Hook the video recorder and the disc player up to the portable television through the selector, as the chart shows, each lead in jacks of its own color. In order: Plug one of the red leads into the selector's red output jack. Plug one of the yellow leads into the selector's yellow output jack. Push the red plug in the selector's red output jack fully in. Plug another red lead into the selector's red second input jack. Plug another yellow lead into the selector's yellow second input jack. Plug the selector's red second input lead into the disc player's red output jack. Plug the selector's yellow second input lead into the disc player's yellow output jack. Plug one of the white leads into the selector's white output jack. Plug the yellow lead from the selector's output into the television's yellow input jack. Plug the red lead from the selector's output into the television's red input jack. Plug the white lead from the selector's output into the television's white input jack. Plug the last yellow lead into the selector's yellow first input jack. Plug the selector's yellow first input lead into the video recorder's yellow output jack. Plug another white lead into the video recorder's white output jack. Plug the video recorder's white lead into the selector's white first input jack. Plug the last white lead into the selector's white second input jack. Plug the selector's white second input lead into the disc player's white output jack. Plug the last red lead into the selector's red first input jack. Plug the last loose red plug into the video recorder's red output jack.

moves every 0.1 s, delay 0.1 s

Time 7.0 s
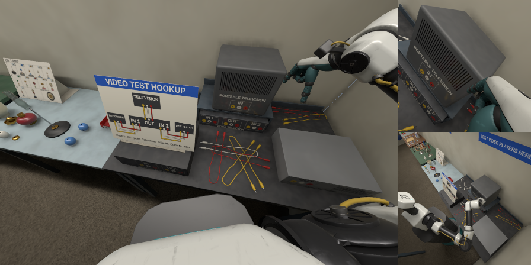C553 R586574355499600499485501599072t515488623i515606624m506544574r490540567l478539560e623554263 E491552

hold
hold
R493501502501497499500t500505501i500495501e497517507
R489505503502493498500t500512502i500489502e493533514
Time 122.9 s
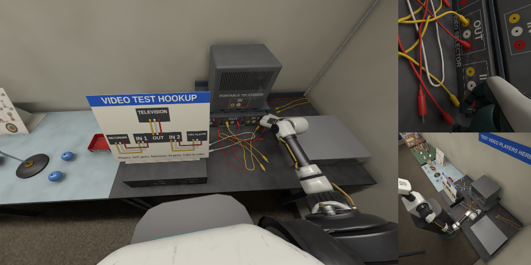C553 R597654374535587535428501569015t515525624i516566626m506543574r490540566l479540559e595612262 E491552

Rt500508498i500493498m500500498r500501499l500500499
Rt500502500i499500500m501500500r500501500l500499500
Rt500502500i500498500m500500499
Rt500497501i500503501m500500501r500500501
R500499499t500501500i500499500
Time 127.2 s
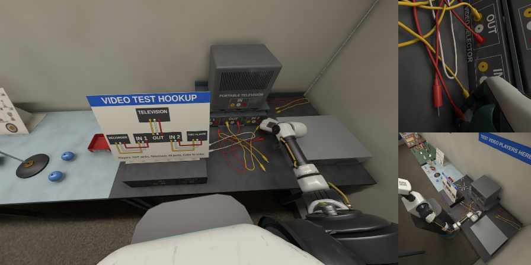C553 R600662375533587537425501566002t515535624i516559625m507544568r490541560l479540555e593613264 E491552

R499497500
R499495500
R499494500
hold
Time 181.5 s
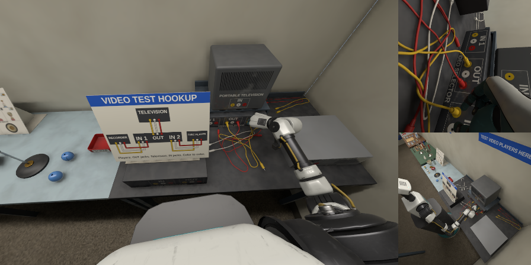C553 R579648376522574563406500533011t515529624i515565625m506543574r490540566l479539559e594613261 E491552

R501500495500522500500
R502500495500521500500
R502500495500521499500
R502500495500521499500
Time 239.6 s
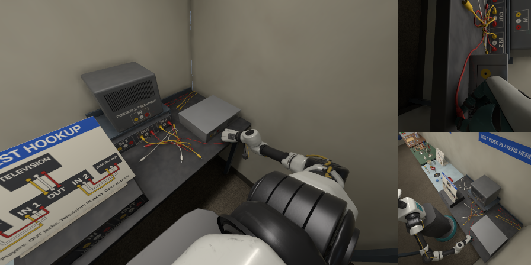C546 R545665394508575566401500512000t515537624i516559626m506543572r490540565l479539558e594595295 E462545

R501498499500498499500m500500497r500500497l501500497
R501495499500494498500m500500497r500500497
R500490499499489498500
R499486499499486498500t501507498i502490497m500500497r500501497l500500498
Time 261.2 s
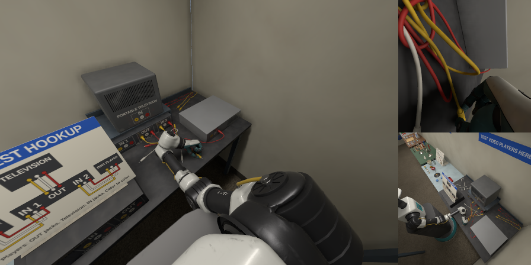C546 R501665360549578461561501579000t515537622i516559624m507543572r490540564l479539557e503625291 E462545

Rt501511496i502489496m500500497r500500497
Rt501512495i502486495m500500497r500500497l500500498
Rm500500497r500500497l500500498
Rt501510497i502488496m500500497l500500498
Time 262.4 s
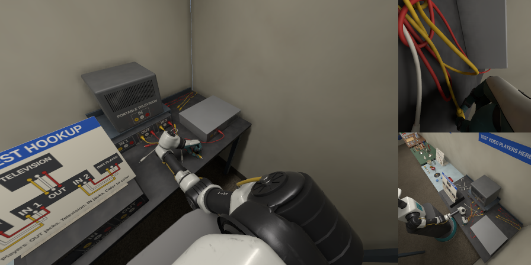C546 R502665360550578462560501580000t515537623i517558624m507545563r490541556l478541551e504625290 E462545

R516499501500495500500
R516499501500494500500
R516499501501494500500
R516499501501494500500
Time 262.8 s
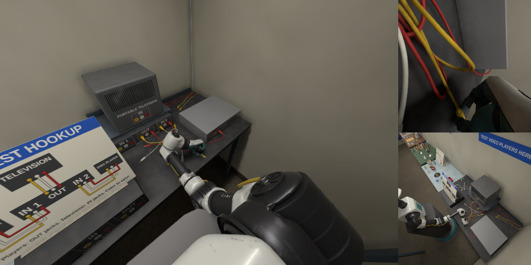C546 R507665361552578465554501584000t515537623i517558624m507545563r490543556l478541551e509628288 E462545

R515499500500494500500
R513499500500495500500
R510499500500496500500
R508499500
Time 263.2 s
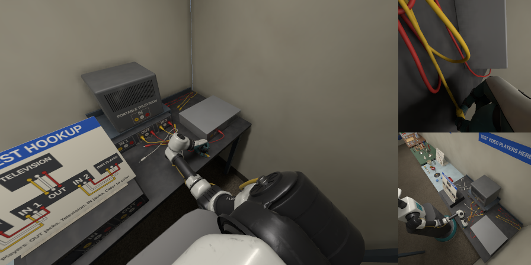C546 R513665362554578470547501588000t515537623i517558624m507545563r490543556l478541551e515630286 E462545

R505498500500498500500
hold
R500499499t503514495i501487495
Rt502508497i500493497l500501499
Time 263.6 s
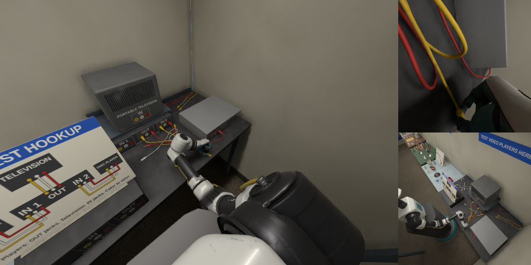C546 R515665363555578472545501589000t515537623i517559624m507545563r490543556l478541551e517631285 E462545

Rt501505499i499496499
hold
hold
Rt501506498i501493498
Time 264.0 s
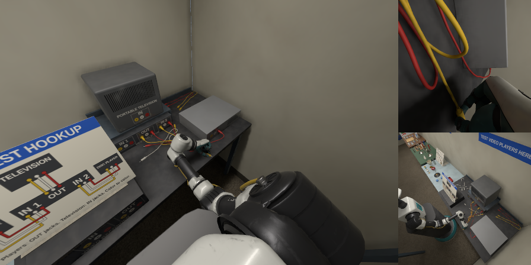C546 R515665363555578472545501589000t516537623i516560625m507545563r490543556l478542550e517631285 E462545

hold
hold
R501499499
R504499501500499500500
R507499503500497500500
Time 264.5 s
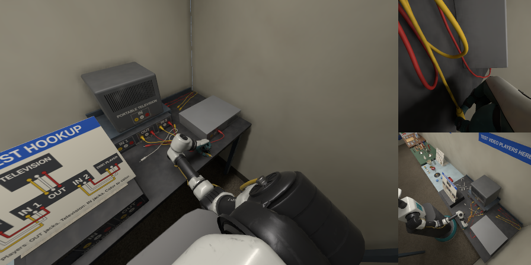C546 R515665363555578472545501589000t516537623i516559625m507545563r490543556l478542550e517631285 E462545

R509499505500495500500t501507498
R511499506500494500500t501508498i501493498l500500501
R512499507501493500500t501510497i501491497
R513499508501493500500t501512496i502489496
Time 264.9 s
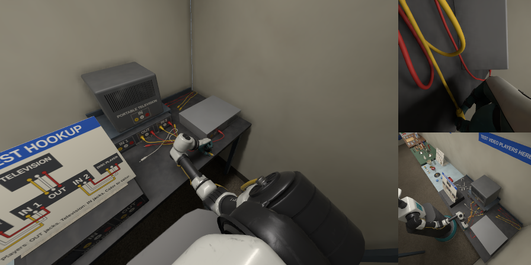C546 R518665365557578474540501592000t516537623i516559625m507545563r490543556l478542550e520632285 E462545

R513499508500493499500t501514495i502487495
R513498508500493499500t502516494i502485495
R512498506500494500500t502517493i503484494
R509499505501495500500t502512496i502488496l501500500
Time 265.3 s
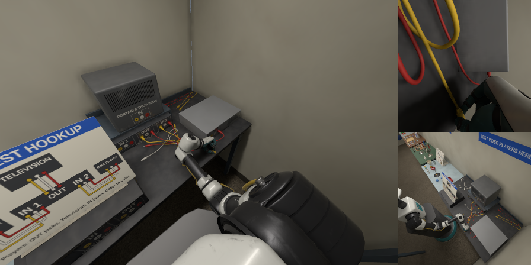C546 R523665369560578480530501595000t516537623i516559625m507545563r490543556l478542551e526632285 E462545

R507499503501496500500t501509497i501491497
R505499502t501507498i501493498
R503499500500499500500t501509497i502491497
Rt501511496i502489496
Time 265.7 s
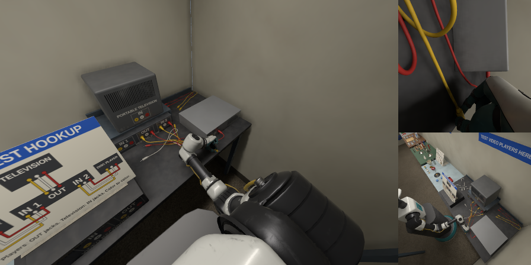C546 R527665371560578484525500597000t516537623i516559625m507545563r490543556l478542551e530632285 E462545

Rt501514495i502487495
Rt501515494i502485494
Rt502517493i503484494
Rt501513495i502488496
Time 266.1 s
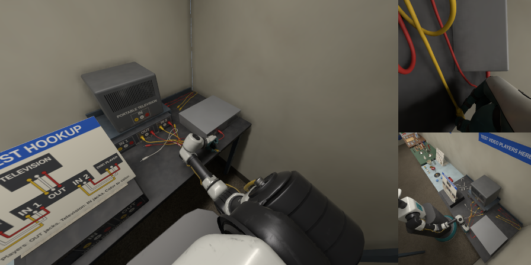C546 R527665371561578484525500597000t516537623i516559625m507545563r490543556l478542551e530633285 E462545

Rt501509497i501491497
Rt501511496i501489496
Rt501506498i501494498
Rt501508498i501492498
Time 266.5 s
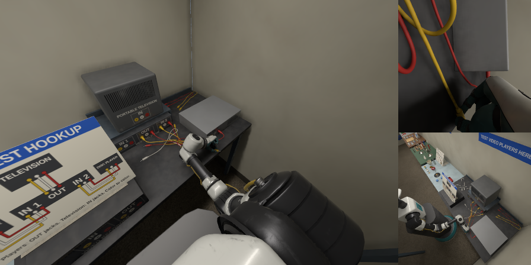C546 R527665371561578484525500597000t516537623i516559625m507545563r490543556l478542551e530633285 E462545

Rt501510497i502490497
Rt501512496i502488496
Rt501514495i502486495
Rt502516494i503484494
Rt502517493i503483493
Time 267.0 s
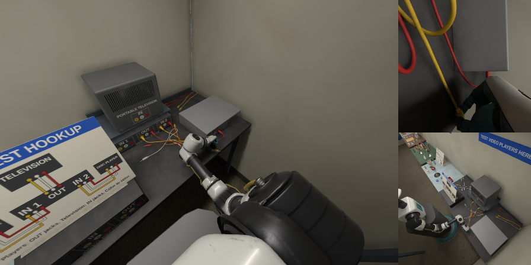C546 R527665371561578484525500597000t516537623i516559625m507545563r490543556l478542551e530633285 E462545

hold
Ri503483494
R501499500500498500500t500508497i501491497
R503499502500496500500t501510497i502490497
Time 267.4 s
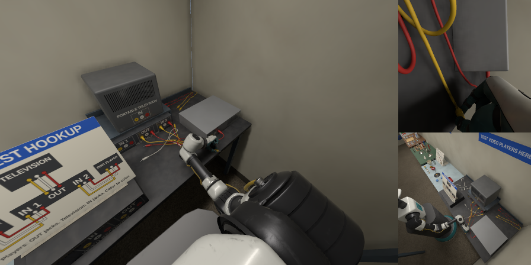C546 R527665371561578484525500597000t516538623i516559625m507545563r490543556l478542551e530633285 E462545

R506499503500493500500t501513496i501488496
R509499505500491500500t501515495i502486495
R511499506500489500500t502517494i503484494
R512498506500487501500t502518493i503483493
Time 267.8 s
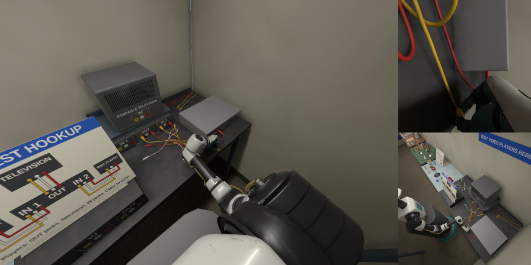C546 R529665373562578490515500599000t516538623i516559625m507545563r490543556l478542551e534633284 E462545

R513499507500486500500
R514499508500487500500
R514499509500488500500
R514499510500489500500
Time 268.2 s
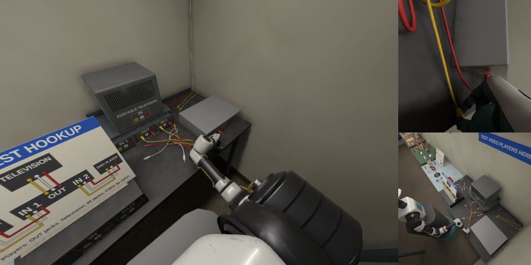C546 R534665377562578501497501600000t516538623i516558625m507545563r490543556l478542551e543632282 E462545

R514499510500490500500
R514499511501492500500
R514499510501493500500
R512499509500494500500
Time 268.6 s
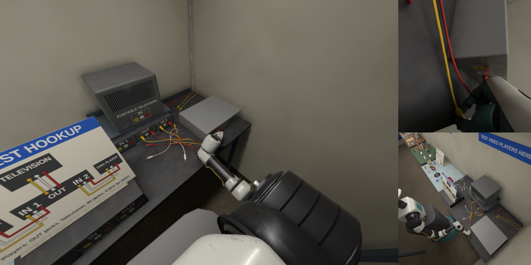C546 R539665381562578510484500599000t516538623i516559625m507545563r490543556l478542551e553630283 E462545

R509499507500495500500
R507499505500496500500
R505499503
R502499501500499500500
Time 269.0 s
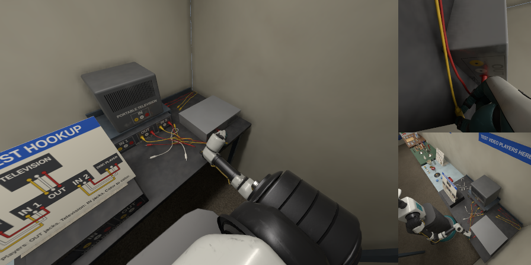C546 R543665384561578514477500597000t516538623i516558625m507545563r490543556l478542551e559628285 E462545

hold
hold
hold
hold
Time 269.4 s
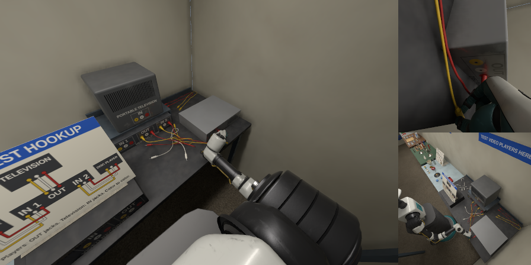C546 R543665384561578514477500597000t516538623i516558625m507545563r490543556l478542551e560627285 E462545

hold
R499498497500496500500
R497496493500492500500t501514495i503485495
R494494488500488500500t501512496i502487496
R492492485500485500500t500507498i501492498
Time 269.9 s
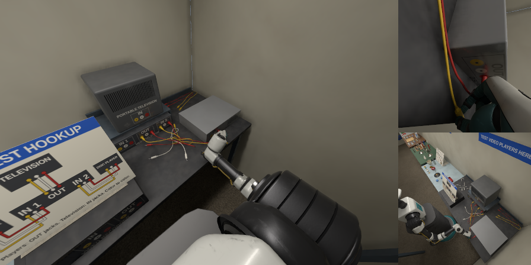C546 R542665383560578517472501596000t516538623i516559625m507545563r490543556l478542551e562627283 E462545

R492491486501482500500t500503499i500495498l500499500
R494492489501481500500m500500502r500499501l500499501
R498493493501481499500r500499502l501499502
R500495496501480499500t500504499i501496499m500500503
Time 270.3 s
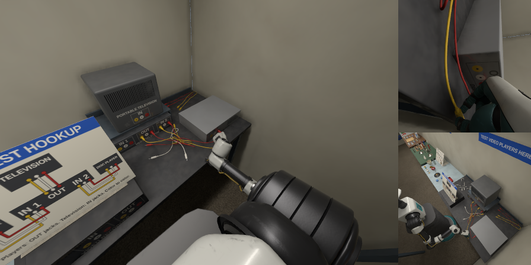C546 R539662379554578533448500585000t515537624i516559625m507545564r490543556l478541552e576622278 E462545

R500495498501480500500r500500502
R498495497500480500500l500500501
R498494499501481500500t500504499i501494498
R497492502503481499500t500503500i500495499r500499501
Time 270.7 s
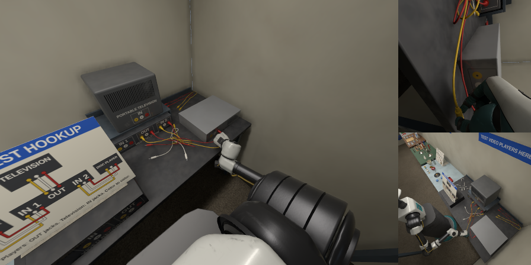C546 R539660378545577546429500571000t516537624i516560625m507545566r490542559l479541553e586613279 E462545

R498490506506482498500t500503499m499499501
R498489508507482497500
R497489509507482496500l500499501
R496490508506482495500
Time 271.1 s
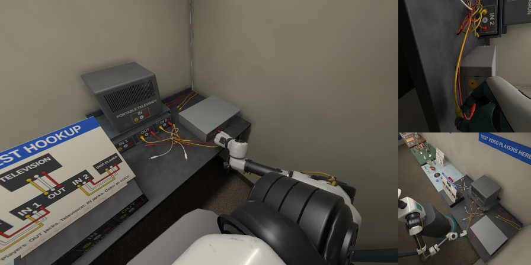C546 R538657381533572561414498550000t516537624i516559626m506544567r490541559l478541554e596600285 E462545

R495493506504481495500
R495497503502481494500e507468523
R495501499500481493500e504470523
R495504497498482493500e501483514
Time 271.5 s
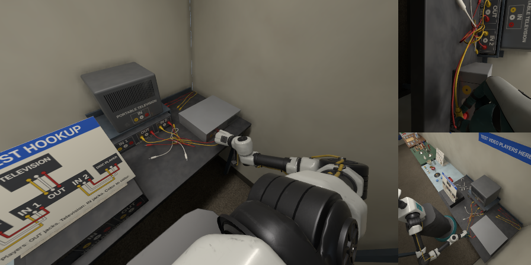C546 R536654383521566572404502526000t516537624i516559626m506544567r490541560l478540554e600587293 E462545

R497505496496483494500i501494498e500494505
R498505496496483495500i501495498
R499504496496483496500
R500504497495482496500
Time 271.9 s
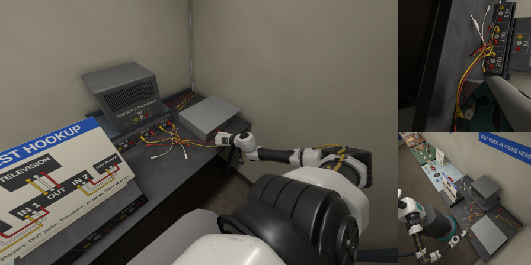C546 R534656382509568573401511502000t516537624i516559625m506544567r490541560l478540554e601581297 E462545

R499502499494482498500t499503499m500500501
R498500499494483500500
R497498498494483503500
R497497497494483504500
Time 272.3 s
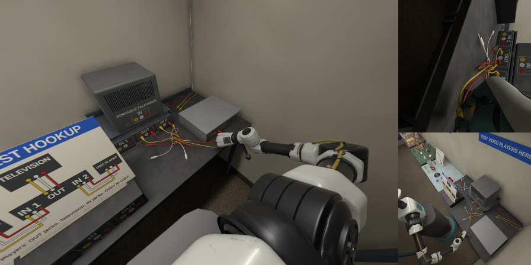C546 R533658381494572569403513477000t516537624i516559625m506544568r490541560l478540554e599581300 E462545

R498496497495483505500
R499495498496483504500
R500494501498483503500
R500494505499483502500
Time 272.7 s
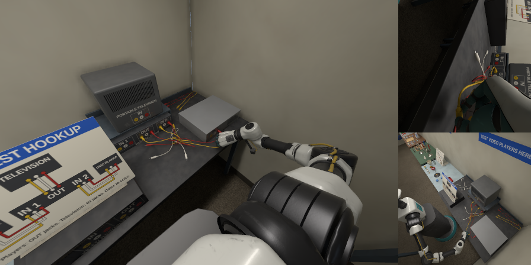C546 R532658380474576560411505455000t516537624i516559625m506544568r490541560l478540554e596587300 E462545

R500496508500483501500
R500498510500483500500
R498499508499485499500
R496499504497487500500
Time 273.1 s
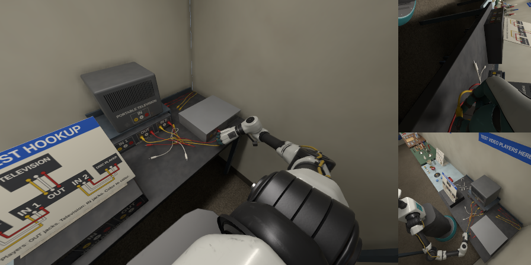C546 R532656383459575552424504435000t516537624i516560625m506544568r490541560l478540554e587596304 E462545

R495498501497490500500
R495498499497492500500
hold
R498498498499498500500
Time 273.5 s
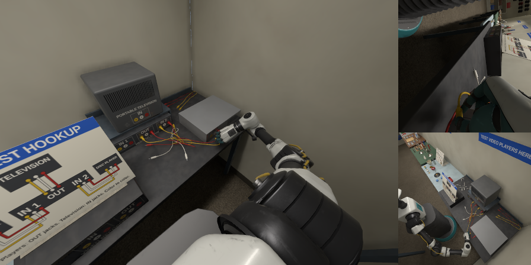C546 R530657384452577543434501425000t516537624i516560625m506544568r490541560l478540554e578600310 E462545

hold
hold
hold
hold
R498497500
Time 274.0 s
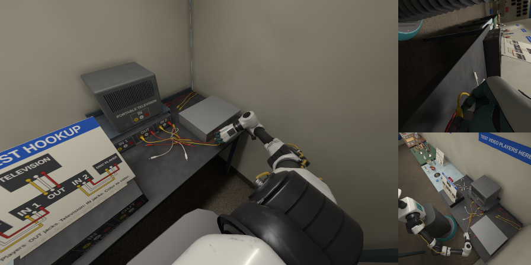C546 R530657383451577541436500423000t516537624i516559625m506544568r490541560l478540554e577601311 E462545

R497496500
R496496500
R496496500
R495496501
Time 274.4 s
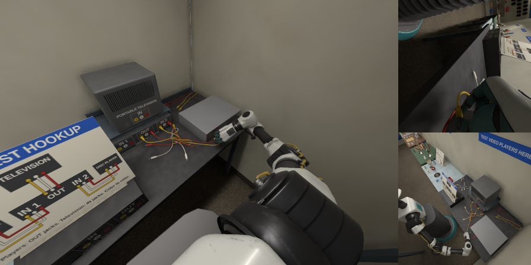C546 R529656384451577541436500423000t516537624i516559625m506544568r490541560l478540554e577601311 E462545

R495496501
R496496501
R496496501
R497496501
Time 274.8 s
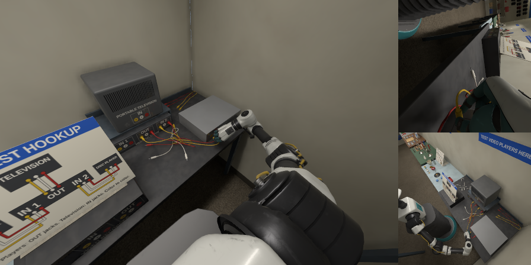C546 R527655385451577541436500423000t515537624i516559625m506544568r490541560l478540554e575601312 E462545

R497496500
R498497500
R497498501
R497498501
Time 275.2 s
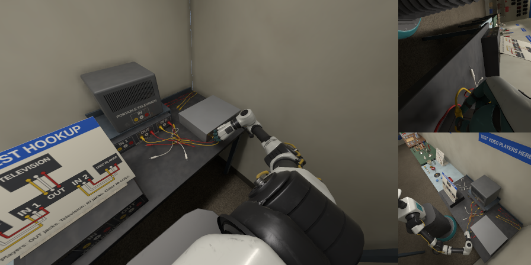C546 R526655385451577541436500423000t515537624i516559625m506544568r490541560l478540554e575601312 E462545

R497498501
R498498501
R498498501
R498498501
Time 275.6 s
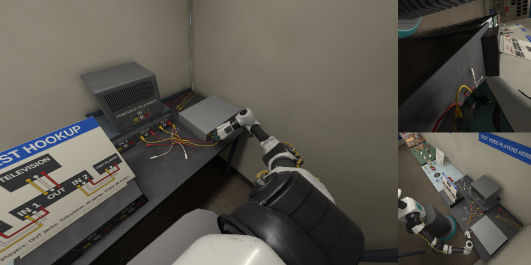C546 R526655386451577541436500423000t515537624i516559625m506544568r490541560l478540554e573601313 E462545

R497499501
R497499501i500498500
R497499501t501502500i500499500l501500500
Rt500497501i499503501m500500505r500499505l501499504
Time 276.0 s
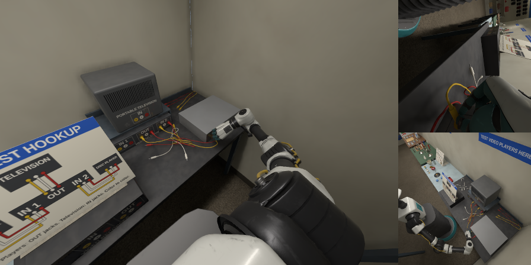C546 R525655387451577541436500423000t515540623i516556624m506544568r490541560l478540554e572601314 E462545

R500498498t500500501i500499501m500500507r500499507l501499505
Rt500501501i500499501
Ri500497501l500500502
Rt500503500i501496500
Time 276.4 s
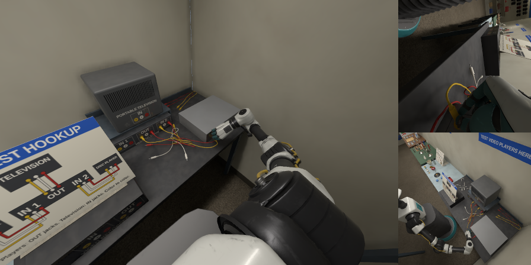C546 R525655387451577541436500423000t515540624i516555625m506543574r490540566l479539559e572601314 E462545

Rt500501500i501497499
Rt500499500i500499499
Rt500495500i499504500
Rt500491500i499509500
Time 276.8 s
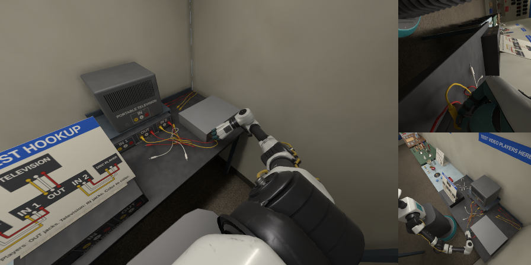C546 R525655387451577541436500423000t515540624i516554625m506544575r490540566l479539560e572601314 E462545

Rt500490500i499510500
hold
Rt500497500
hold
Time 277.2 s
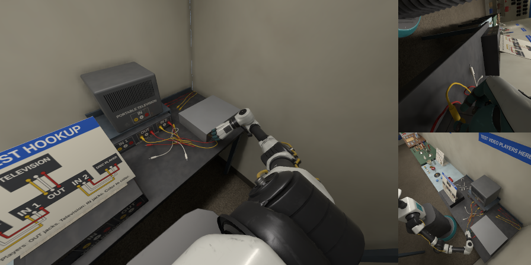C546 R525655387451577541436500423009t515530624i516563625m506544575r490540566l479539560e572601314 E462545

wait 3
R500499498500501500500
R500500497501503501500
R500502497501504501500
R500503497501504501500
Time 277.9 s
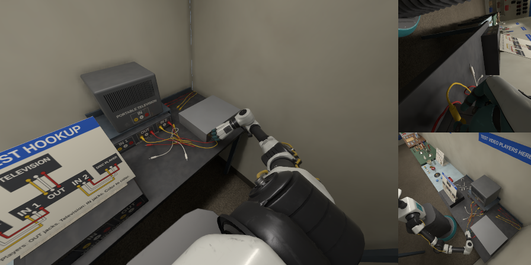C546 R525655387452577542434500424010t515529624i515564625m506544575r490540566l479539560e573602313 E462545

R500503498501504501500
R500503497501504501500
R500503497501504500500
R500502497501504500500
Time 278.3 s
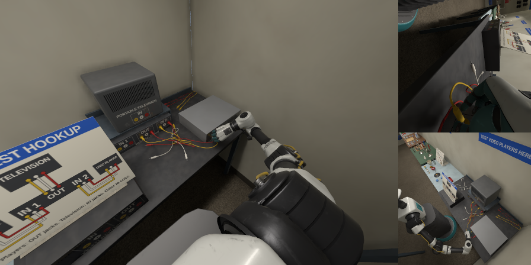C546 R525657387453576546430500428010t515529624i515564625m506544575r490540566l479539560e575602311 E462545

R500501498501504501500
hold
hold
hold
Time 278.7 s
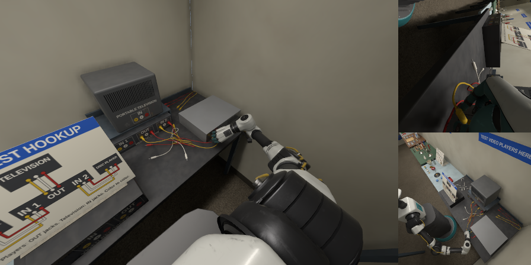C546 R526658386455575548427500432010t515529624i515564625m506544575r490540566l479539560e577603309 E462545

hold
hold
hold
R499499500
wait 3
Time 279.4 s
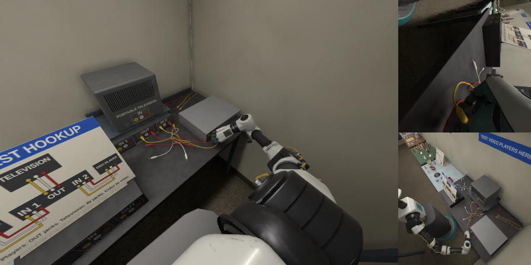C546 R525658386455575549427500432010t515529624i515564625m506544575r490540566l479539560e577603309 E462545

R500498498
R501497498
R501497498
hold
hold
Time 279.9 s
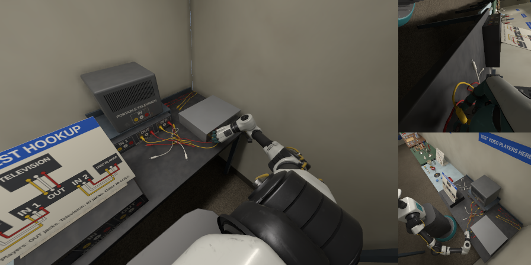C546 R526658386455575549427500432010t515529624i515564625m506544575r490540566l479539560e577603309 E462545

hold
Rt500505500i500496500
hold
Rt499505500i500495500
Rt500504500i501495500
Rt500504500i501495500
